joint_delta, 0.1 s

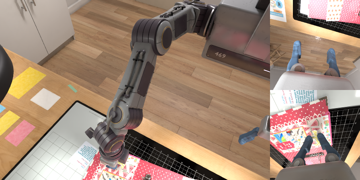R joints 111 8 16 60 27 -48 59, 518 -242 797, 0 0 -100, -99 -15 0, 13. L joints 157 3 36 107 27 -52 11, 357 89 975, 0 0 -100, 0 -100 0, 72. Torso joints 462. Base. Camera 673 -77 1434, -54 -31 -78, -51 86 0

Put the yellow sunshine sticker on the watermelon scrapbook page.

R497500501500500503501498 B500500500
